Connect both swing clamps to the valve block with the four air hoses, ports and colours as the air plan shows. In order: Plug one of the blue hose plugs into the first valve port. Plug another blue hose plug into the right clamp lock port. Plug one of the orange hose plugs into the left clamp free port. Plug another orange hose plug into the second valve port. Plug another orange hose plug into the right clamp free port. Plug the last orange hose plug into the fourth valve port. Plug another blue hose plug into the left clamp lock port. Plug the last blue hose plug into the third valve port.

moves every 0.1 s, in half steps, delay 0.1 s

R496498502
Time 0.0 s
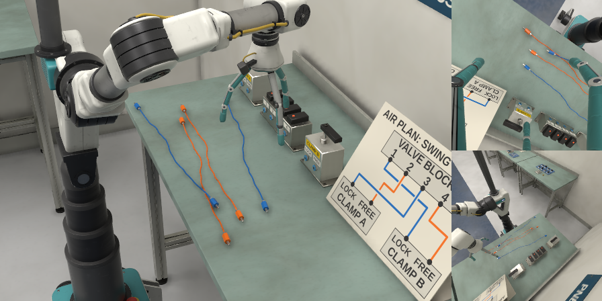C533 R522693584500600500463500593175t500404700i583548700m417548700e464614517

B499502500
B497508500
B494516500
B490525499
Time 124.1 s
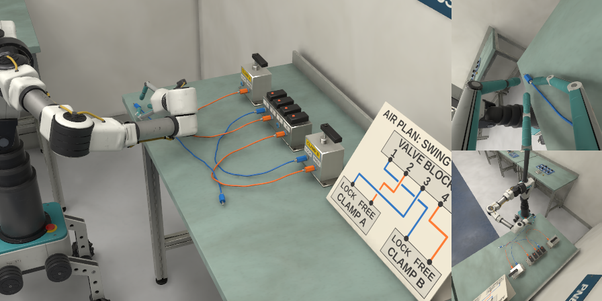C533 R432755713450546574526589462028t500480699i517510700m482510700e404708598

R478536527
R487522517500500500500
R492514508
Ri501506501m499506501
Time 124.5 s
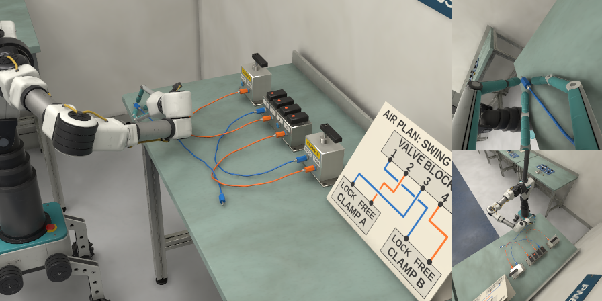C533 R429759717450545574526589462024t500480699i517505699m483505699e405708599

R496506502500500500500t500505500i496503501m505503501
hold
Rt500505500i496503501m505503501
Rt500505500i495503501m505503501
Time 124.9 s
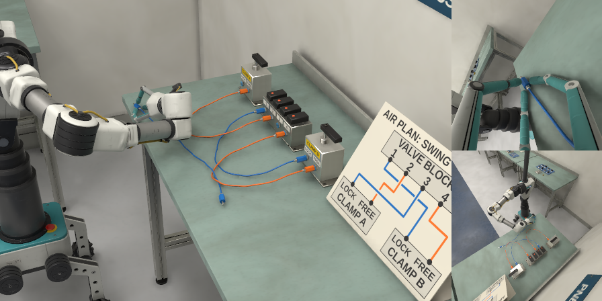C533 R429760717450545574525589463016t500484699i514502698m486502699e405708599

Rt500505500i495503501m505502501
Rt500505500i495503501m506502501
Rt500505500i500505500m501505500
Rt500503498i494502498m507502498
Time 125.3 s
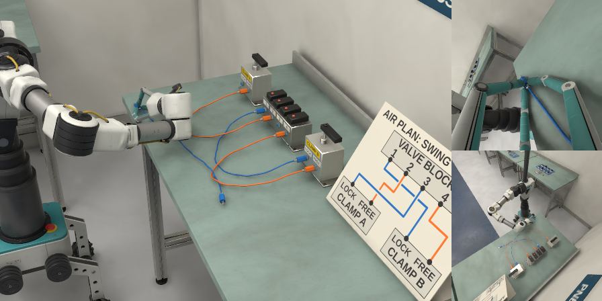C533 R429760717450545574525589463010t500489700i512502699m489502699e405708599

Rt500507497i489499496m511499496
Rt500506497m511498497
R498500500
R496492500i493499499
R496482502
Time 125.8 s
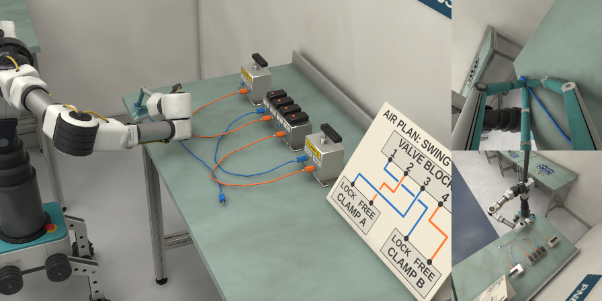C533 R429760717450545574525589463005t500490699i509502698m492502698e405708599

R496468502
R498454502
R498444500i492498497
R498450500
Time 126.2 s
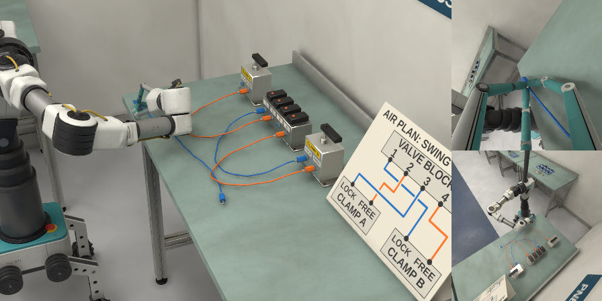C533 R429754717450545574526589462003t500494697i509503699m492502699e404708598

hold
hold
hold
hold
R487494519
